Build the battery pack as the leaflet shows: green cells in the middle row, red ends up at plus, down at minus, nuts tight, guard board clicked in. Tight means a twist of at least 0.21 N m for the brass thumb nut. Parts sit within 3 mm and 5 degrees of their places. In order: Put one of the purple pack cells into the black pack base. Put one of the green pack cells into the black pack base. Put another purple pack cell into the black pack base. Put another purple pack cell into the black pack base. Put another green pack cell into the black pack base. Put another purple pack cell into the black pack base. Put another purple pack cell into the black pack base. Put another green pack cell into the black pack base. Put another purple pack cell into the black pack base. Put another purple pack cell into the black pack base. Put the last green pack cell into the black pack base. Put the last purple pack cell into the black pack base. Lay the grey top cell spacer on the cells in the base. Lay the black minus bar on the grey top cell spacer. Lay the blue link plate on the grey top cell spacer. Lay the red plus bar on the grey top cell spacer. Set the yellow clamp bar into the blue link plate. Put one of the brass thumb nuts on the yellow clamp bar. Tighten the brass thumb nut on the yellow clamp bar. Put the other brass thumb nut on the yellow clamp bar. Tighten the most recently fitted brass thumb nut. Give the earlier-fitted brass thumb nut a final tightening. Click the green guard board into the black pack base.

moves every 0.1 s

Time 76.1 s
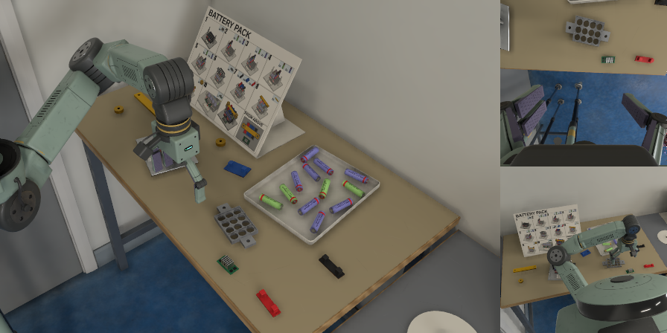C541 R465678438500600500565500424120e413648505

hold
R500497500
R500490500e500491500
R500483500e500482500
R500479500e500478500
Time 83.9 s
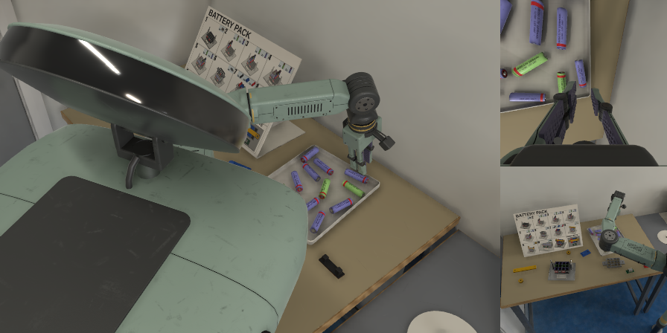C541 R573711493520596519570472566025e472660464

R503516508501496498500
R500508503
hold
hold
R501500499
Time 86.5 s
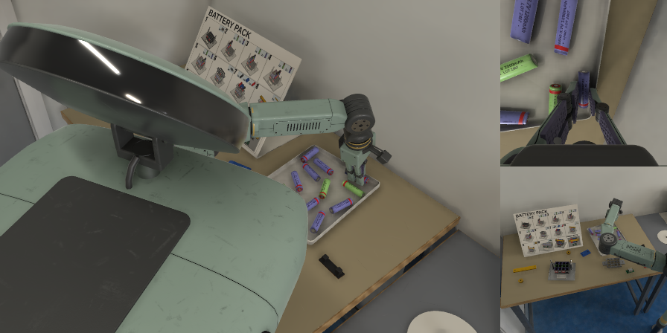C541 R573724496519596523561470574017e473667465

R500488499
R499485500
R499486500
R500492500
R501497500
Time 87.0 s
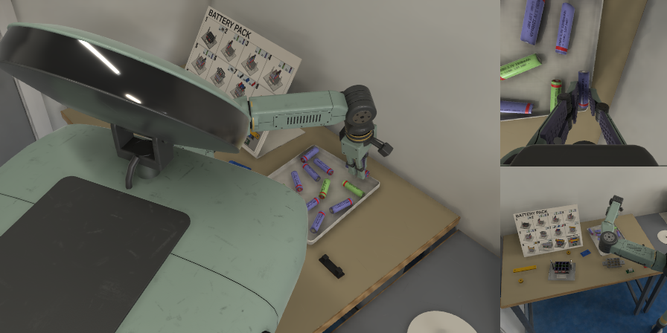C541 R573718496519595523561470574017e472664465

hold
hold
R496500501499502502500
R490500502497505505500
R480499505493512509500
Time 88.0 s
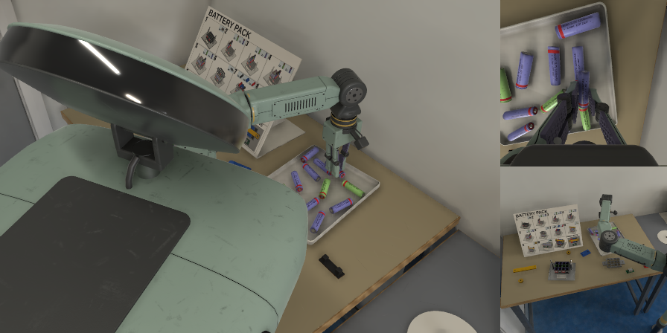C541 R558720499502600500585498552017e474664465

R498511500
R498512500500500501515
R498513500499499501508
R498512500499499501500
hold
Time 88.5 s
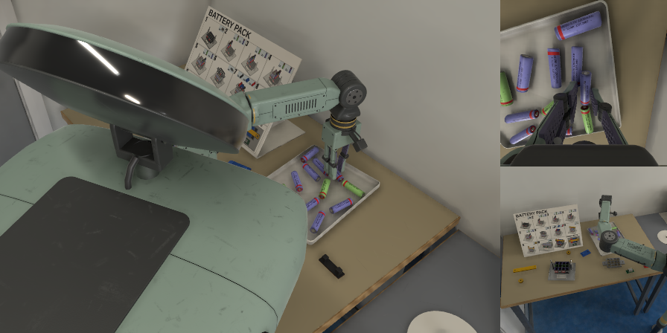C541 R558722499500600500586500551025e474664465

hold
hold
R500502500
R501496498501500500500
R505487491503500501500e501493499
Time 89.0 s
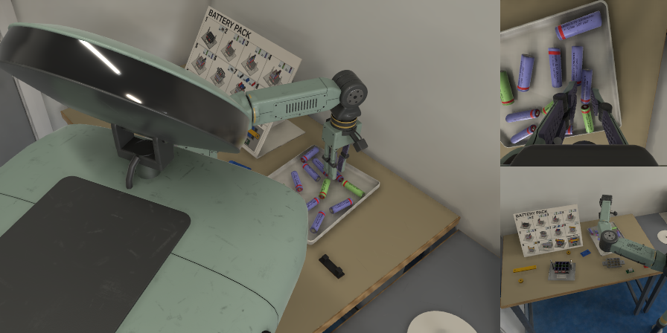C541 R558721499499600501586500551025e474664465

R509481485506500503500e507489499
R509488486505500503500
R506499490503500502500
R502507495
R501508498
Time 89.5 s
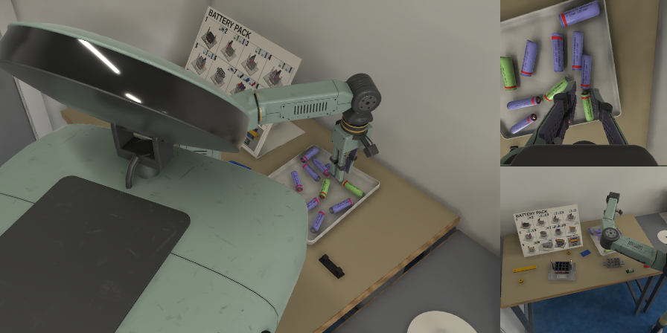C541 R561718493496600507586500551025e477661465

R500505500
hold
hold
R501504501501501500500
R501507501501503500500
R501511501500504500500
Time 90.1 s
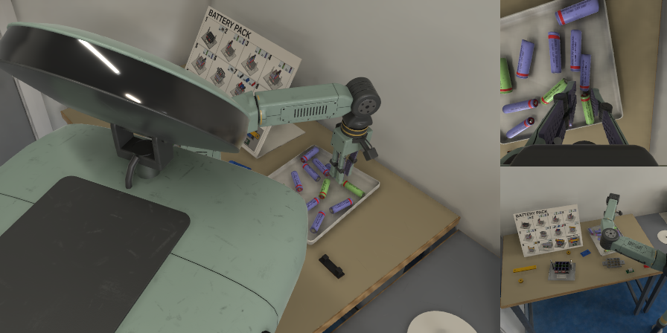C541 R561720493496600508587500549025e477662465

R501513501500504500500
R501512501
R501509500
hold
hold
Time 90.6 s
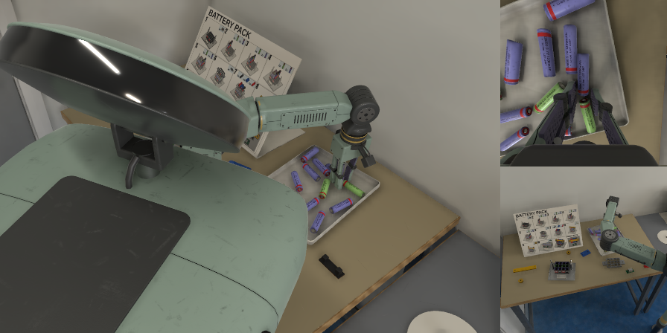C541 R562725494496600508589500546025e477664465

R500500500500500500475
hold
hold
hold
hold
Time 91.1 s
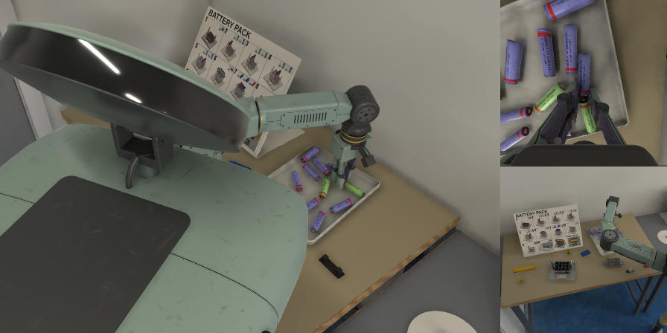C541 R562725494496600508589500546017e477664465

hold
R500499500
R500495500
R500489500
R499482500
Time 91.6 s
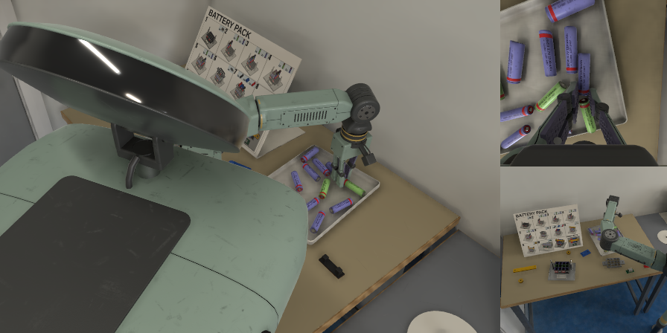C541 R562723494496600508589500546016e477663465

R499477500
R500479500
R500484500
R500492500
hold
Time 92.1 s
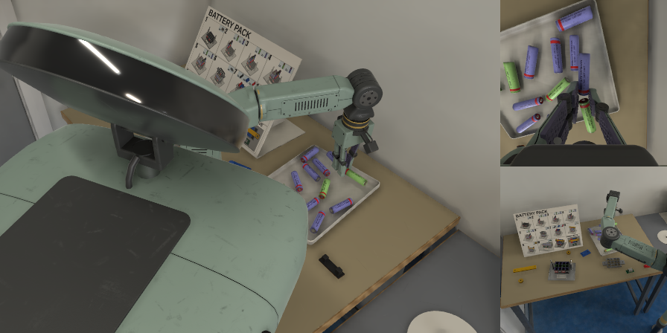C541 R562714494496600508589500546016e477659464

hold
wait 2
R499495500
R496489501501499499500
R486476506502495495500
R473465511503491490500
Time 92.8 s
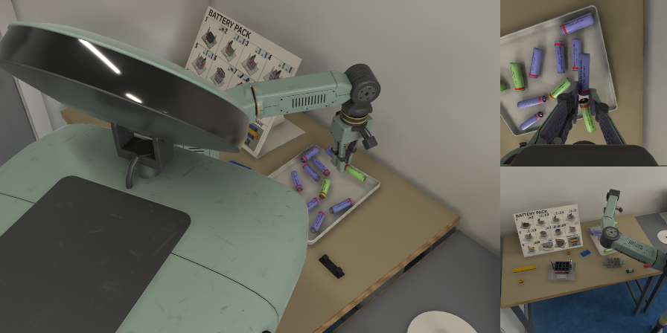C541 R559709495498600509588497548016e474657464

R457456515505485485500
R446455515506482481500
R440456518513482475500e409506472
R439462521520483473500e408519462
R439473521518483472500
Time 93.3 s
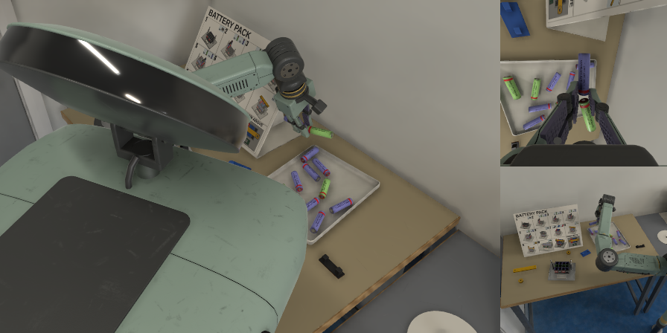C541 R531687504530589534561455565016e432657451

R439484519511485471500
R441494518504488471500
R441500518499490471500
R440501518496491471500
R440500519494492471500
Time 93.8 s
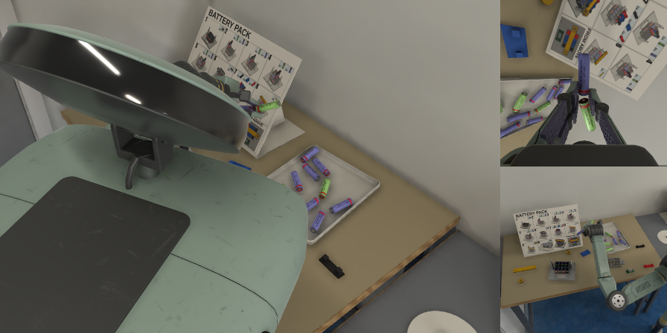C541 R499683513561561551512430570016e404687426

R439499520493493471500
R439497521493495471500
R439497521492496471500
R440498519491498471500
R439499518490499471500
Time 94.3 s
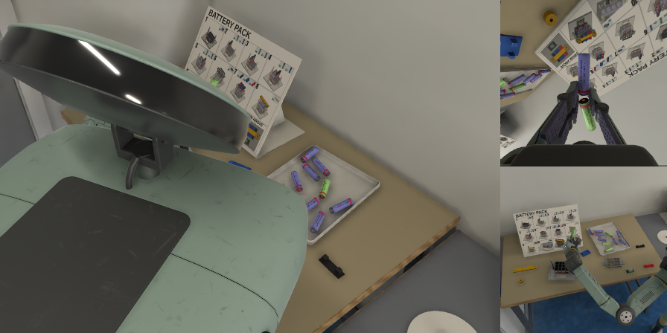C541 R466681523581529551470446579016e405709414

R440500518489501472500
R444500517489502474500
R449500516490503476500
R464500511493503483500
R477500507494502490500
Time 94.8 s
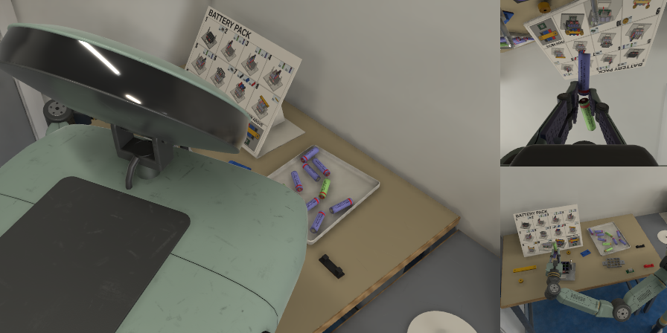C541 R437682531589497545456478587016e409710421

R490505504488501497500
R497510502482500501500
R500511501483500503500
R501509500488500503500
R501505500
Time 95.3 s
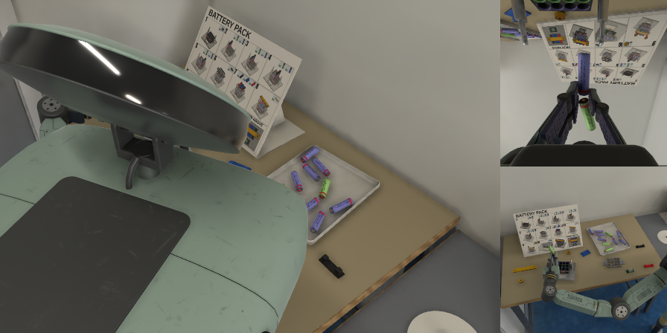C541 R435686532590508544456501590016e407705422

R500502500498500500500
hold
hold
R507502503
R513507507
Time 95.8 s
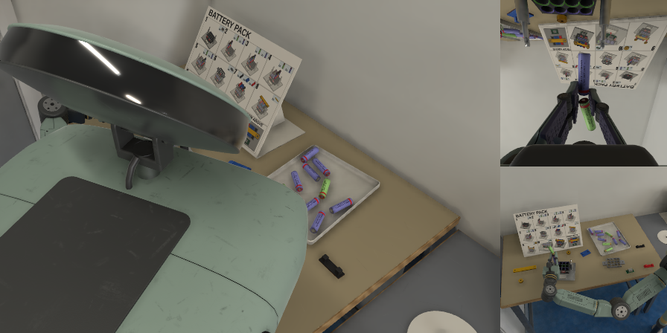C541 R435687532590508544456502590016e408705422

R521518512
R525527515499500499500
R518531510
R506528504
R500520500
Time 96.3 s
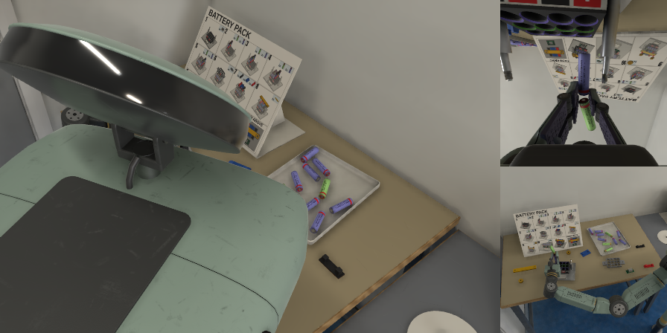C541 R444700537590508544456503590016e413711425

R500511499
R500505499
hold
hold
R500501500
R500503499
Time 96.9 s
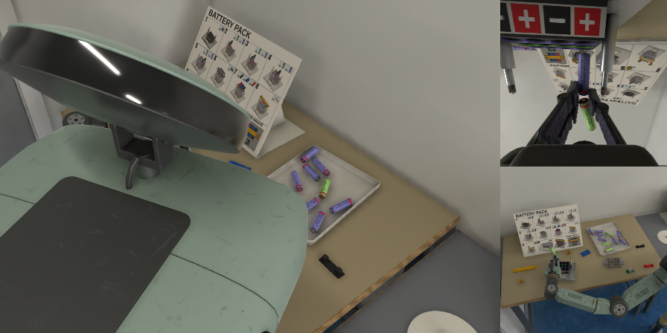C541 R444703537590508543456503590016e413712425

R499506499
R499507500
R500506500
R500504500
R499502500
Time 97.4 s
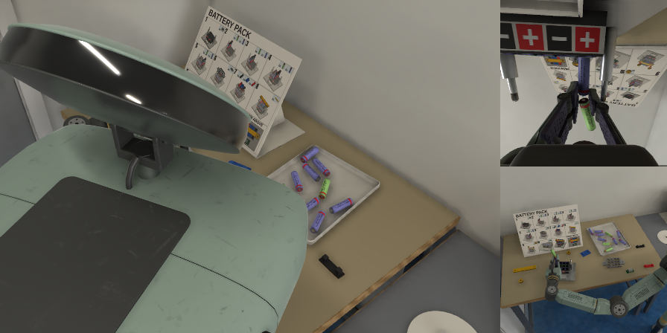C541 R444706537590508543456503590016e414713424

hold
hold
hold
R500495500
R500490499
R501486498500500502500
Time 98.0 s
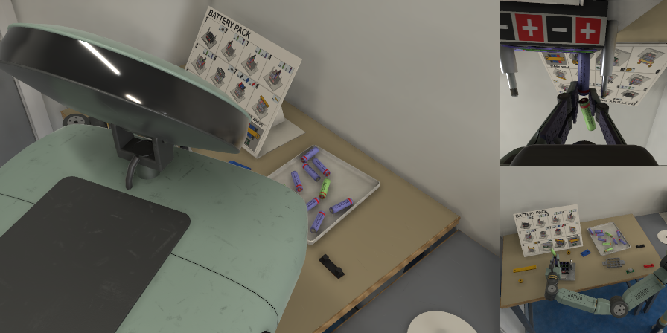C541 R444704537590508544456503590016e413713424

R505486495499500504500
R513491488496499508500
R521498481494499513500
R528501476492499517500
R534502473491499520500
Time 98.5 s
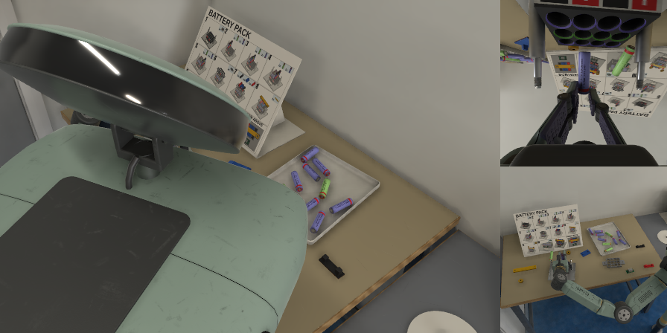C541 R455701528584532543454502589016e407711417

R537503472492499523500
R538502474495501525500
R541502476499506528500
R542502478502510529500
R544501479503514529500
